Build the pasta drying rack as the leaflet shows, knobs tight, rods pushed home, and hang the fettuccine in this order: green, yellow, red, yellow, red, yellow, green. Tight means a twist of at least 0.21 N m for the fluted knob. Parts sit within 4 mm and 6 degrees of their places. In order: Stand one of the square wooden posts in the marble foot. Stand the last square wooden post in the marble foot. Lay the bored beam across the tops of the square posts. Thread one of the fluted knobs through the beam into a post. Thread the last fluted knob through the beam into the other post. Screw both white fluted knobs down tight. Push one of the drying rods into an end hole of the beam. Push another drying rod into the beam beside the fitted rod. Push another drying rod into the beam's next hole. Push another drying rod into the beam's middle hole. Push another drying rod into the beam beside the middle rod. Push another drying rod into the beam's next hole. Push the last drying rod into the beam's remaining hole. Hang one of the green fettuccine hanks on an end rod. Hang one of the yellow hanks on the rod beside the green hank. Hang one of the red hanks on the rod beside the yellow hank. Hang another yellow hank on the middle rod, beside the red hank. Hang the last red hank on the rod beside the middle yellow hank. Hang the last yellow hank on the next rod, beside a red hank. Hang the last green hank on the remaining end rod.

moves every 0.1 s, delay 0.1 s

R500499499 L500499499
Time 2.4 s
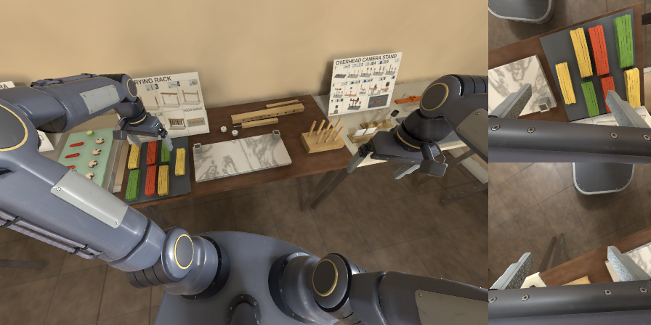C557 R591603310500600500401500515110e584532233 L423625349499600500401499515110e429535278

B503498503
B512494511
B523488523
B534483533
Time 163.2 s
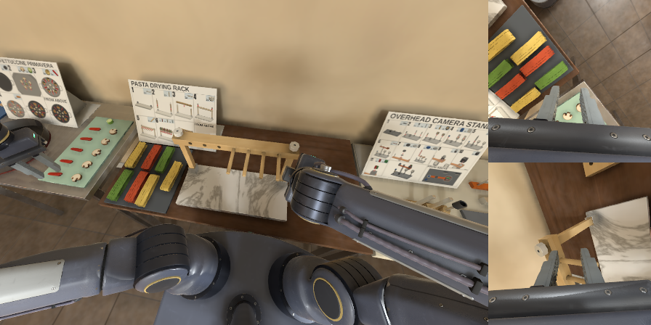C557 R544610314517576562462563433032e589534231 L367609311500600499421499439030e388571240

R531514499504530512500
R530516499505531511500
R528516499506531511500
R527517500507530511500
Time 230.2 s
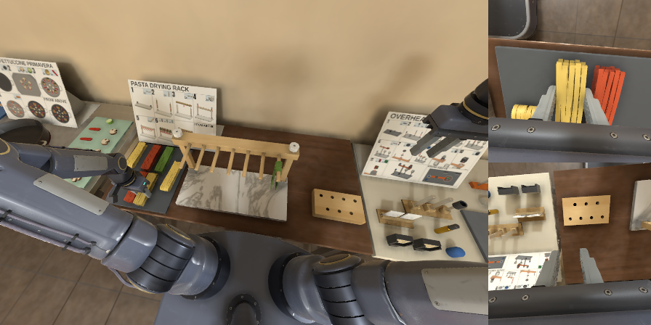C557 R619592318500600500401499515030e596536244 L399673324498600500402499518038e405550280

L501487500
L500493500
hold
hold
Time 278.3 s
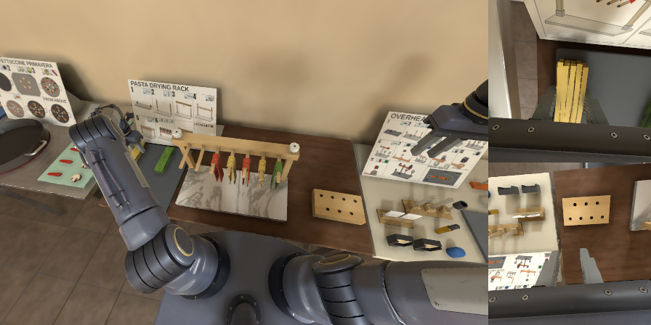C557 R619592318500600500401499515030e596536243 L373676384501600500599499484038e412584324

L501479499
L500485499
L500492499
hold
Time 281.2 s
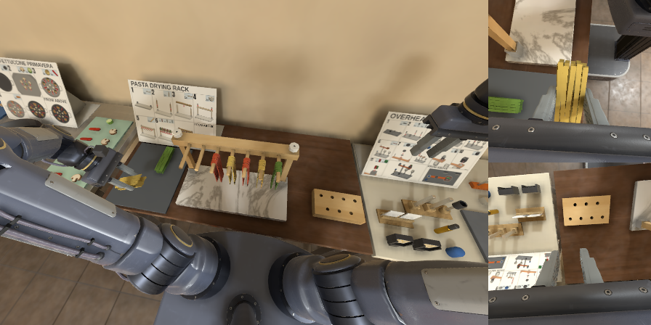C557 R619592318499600500401499515030e596536244 L413636317552585494481505402038e421537274

L516496480517526488500
L517497480518525487500
L517498480518523487500
L518499481520523487500
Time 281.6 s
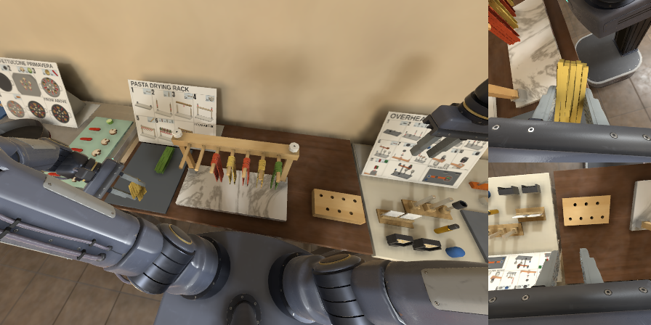C557 R619592318499600500401499515030e596536244 L420635308564576492449535421038e422537272

L519499481521523487500
L519499482521521487500
L518500483522520487500
L519502483523519487500
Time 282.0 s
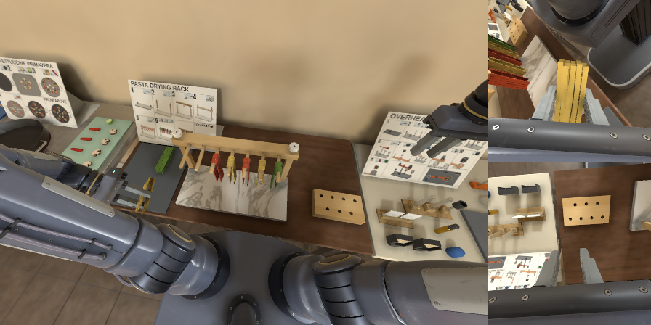C557 R619592318499600500401499515030e596536244 L428635301575565491438565456038e421537271

L520503483524518487500
L520503483525518487500
L520503484526517487500
L521504486526515487500e486509500
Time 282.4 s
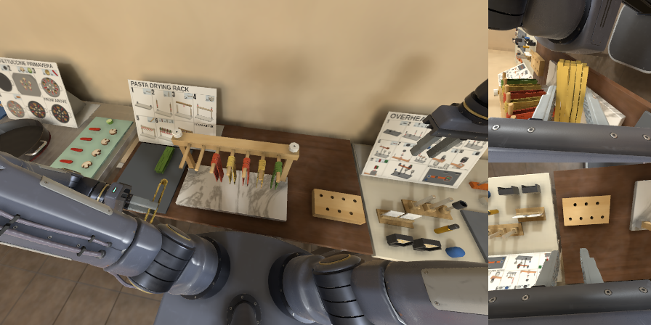C557 R619592318499600500401499515030e596536244 L436636294584553490447585500038e418539272

L522506487527514486500e484511501
L523507489527513487500e483512504
L525506493527512487500
L526506499527510487500
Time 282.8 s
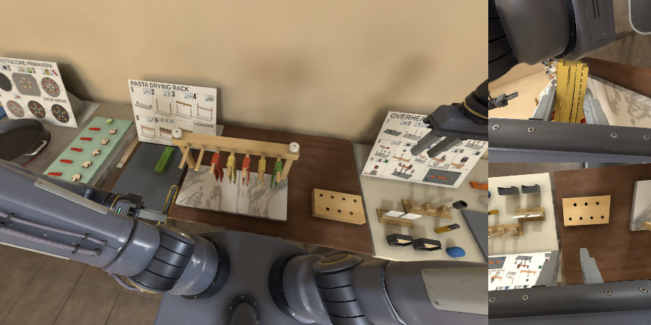C557 R619592318499600500401499515030e596536244 L446639289592539490469584545038e411543273

L526506504528509487500
L524506511529508487500
L523505519530507486500
L519503525529506486500
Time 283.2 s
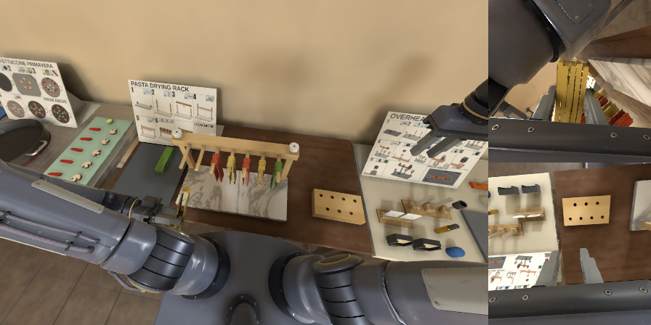C557 R619593318499600500401499515030e596536244 L457642291596524490493561579038e402552277

L517501530529504486500
L514501536528502487500
L511500538526501488500
L508499531520501491500
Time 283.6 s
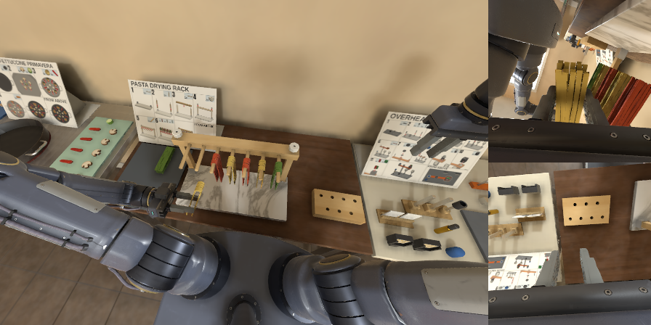C557 R619593318499600500401499515030e596536244 L465643304599509489508522597038e392566284

L504499521512500494500
L501499510506499497500
L500499503
hold
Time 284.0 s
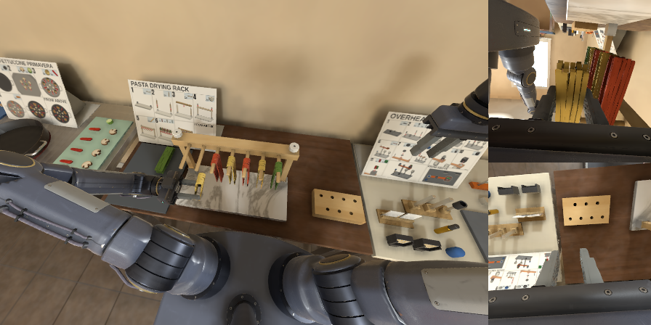C557 R619593318499600500401499515030e596536244 L467643315599501490510500599037e389574287

hold
L499499498499500494500
L498498498499500487500
L498499499499500486500
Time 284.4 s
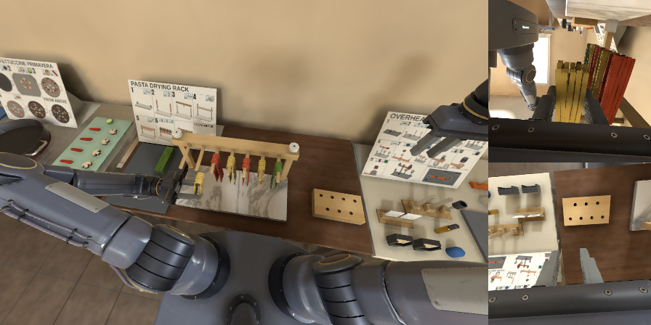C557 R619593318499600500401499515030e596536244 L467643315599495490510500600037e388576288

L498498499499500488500
L499498499500500493500
hold
hold
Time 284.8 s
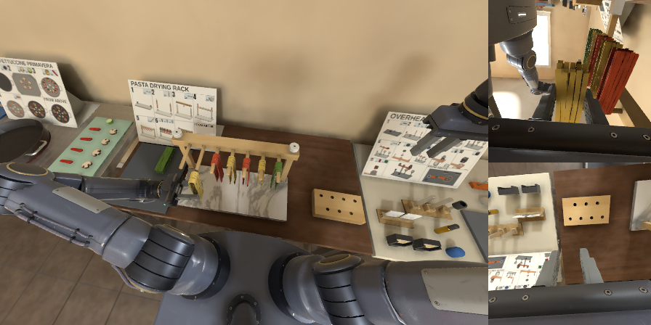C557 R619592318499600500401499515030e596536244 L466642315598481490510499600037e384586289

L501500502
L501501506500501500500
L501501508
L501499509
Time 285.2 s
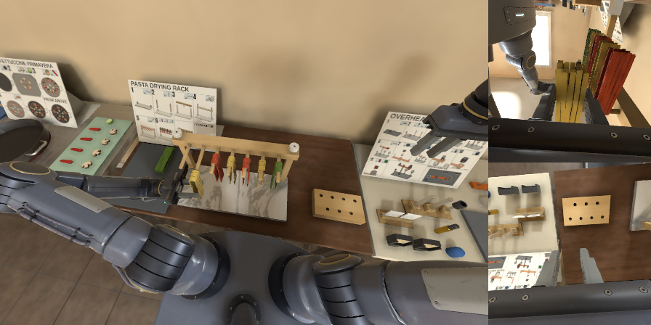C557 R619593318499600500401499515030e596536244 L467643316598481490510499599037e384587290

L501498507
L501499506
hold
L501499501
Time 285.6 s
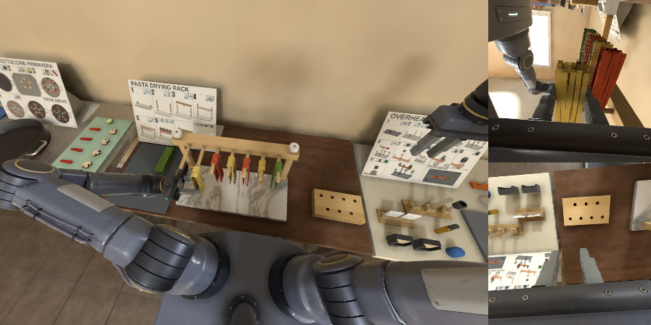C557 R619593318499600500401499515030e596536244 L467643320598481489511499599037e385588292

hold
hold
L501500506
L502499514
L503499520
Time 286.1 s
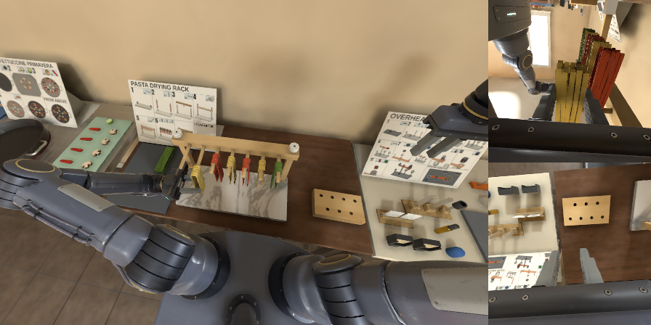C557 R619593318500600500401499515030e596536244 L467643321598481490511499599037e385588293

L503499523
L502498521
L502499515
L502501511
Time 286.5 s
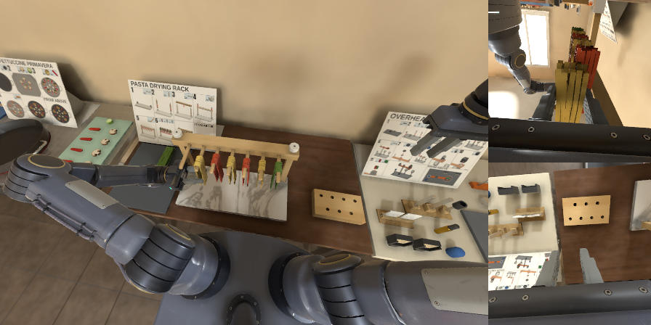C557 R619593318499600500401499515030e596536243 L468642331598481489511499599037e387590297

L501502508
L500503504
L500504500500500500521
hold
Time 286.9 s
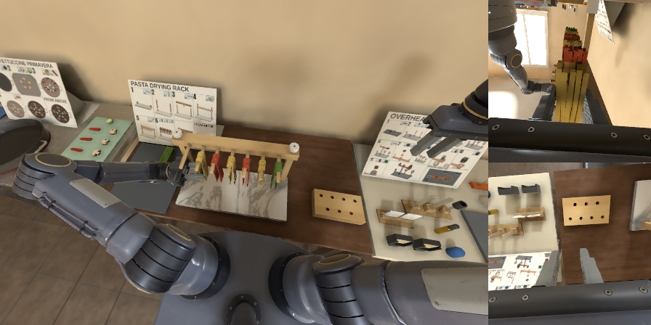C557 R619593318499600500401499515030e596536243 L468643335598481489511499599037e387592300

hold
hold
hold
hold
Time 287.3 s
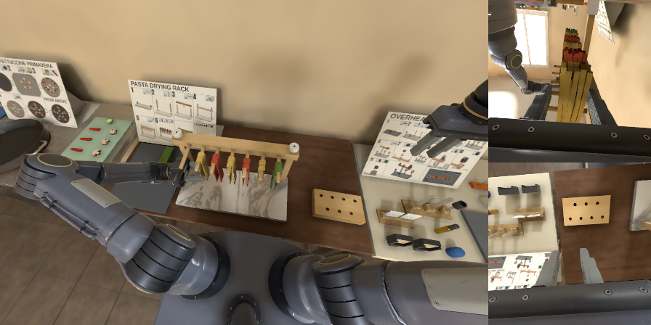C557 R619593318499600500401499515030e596536243 L469644335597481489511499599058e387593300

hold
hold
hold
hold
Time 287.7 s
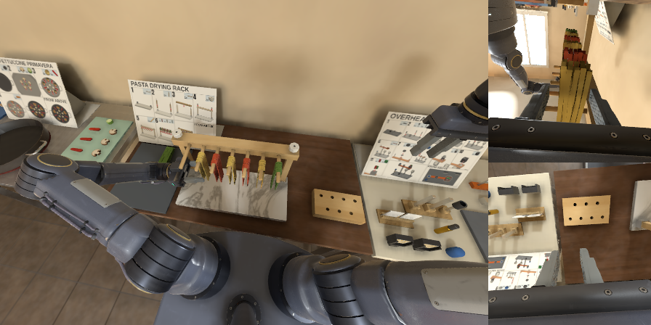C557 R619593318499600500401499515030e596536244 L469644335598481489511499599058e387593300

hold
hold
hold
L492500498
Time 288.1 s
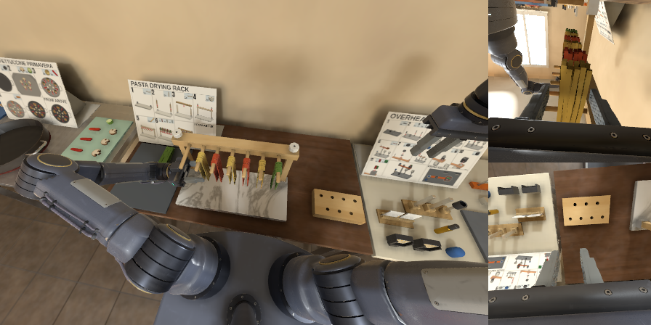C557 R619593318499600500401499515030e596536244 L469644335598481489511499599058e387593300

L484500497
L478500498
L476499499
L477499496
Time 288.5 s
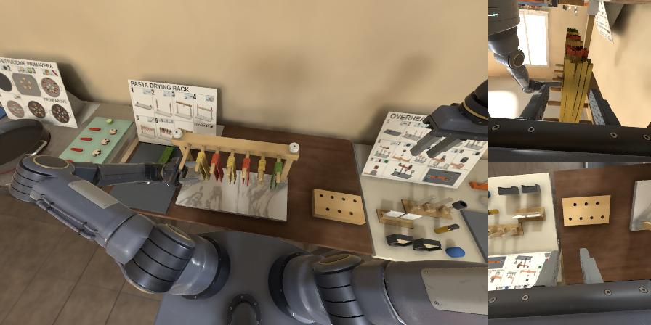C557 R619592318499600500401499515030e596536244 L463644334598481489511499599058e386593298

L478500492500500501494
L477502490496500507500
L475503492491501513500
L475504500486501519504
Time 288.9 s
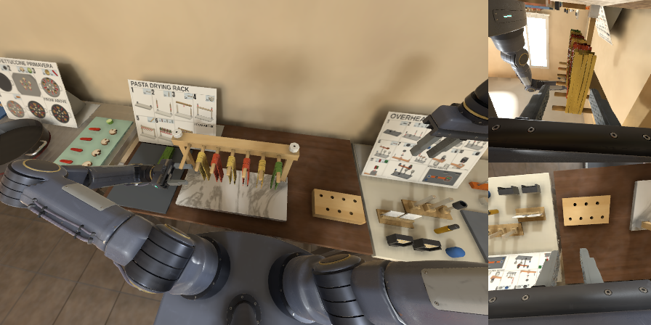C557 R619592318500600500401499515030e596536243 L452645332598485490510502599058e385589293

L475506509484501524500
L477506514483499526500
L479506515483497525500
L481506515484495525500
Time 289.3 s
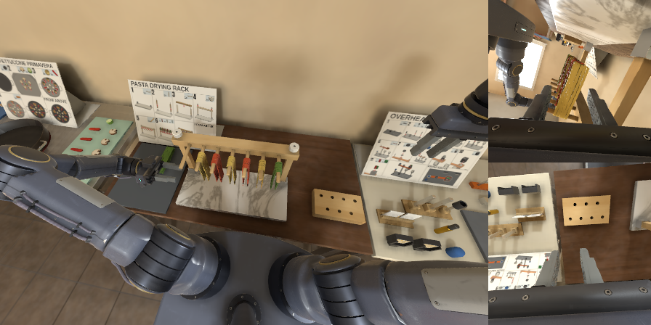C557 R619593318500600500401499515030e596536244 L442647334599511490507525597052e391576293

L482506515484493526500
L484506515485492525500
L484506515486490525500
L483506515486488526500
